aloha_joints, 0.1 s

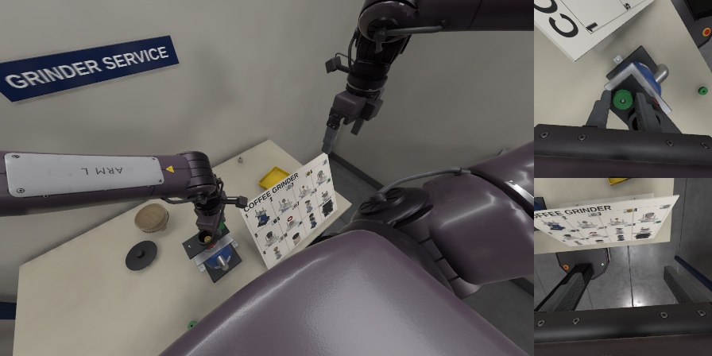R joints 28 141 -16 126 -77 47 112, 284 -427 463, 0 0 -100, 0 -100 0, 110. L joints 117 -11 -127 95 -46 23 -119, 400 -83 215, 0 0 -100, -70 71 0, 32. Torso joints 804. Base. Camera 115 -50 750, 50 -39 -77, -62 -79 0
[2.049, -0.195, -2.209, 1.661, -0.803, 0.403, -2.069, 0.29, 0.491, 2.457, -0.273, 2.202, -1.336, 0.819, 1.952, 1.00, 0.804, 0.000, 0.000, 0.000]

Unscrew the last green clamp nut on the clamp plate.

[2.043, -0.196, -2.211, 1.656, -0.803, 0.401, -2.177, 0.00, 0.490, 2.455, -0.275, 2.203, -1.334, 0.816, 1.954, 1.00, 0.805, 0.000, 0.000, 0.000]
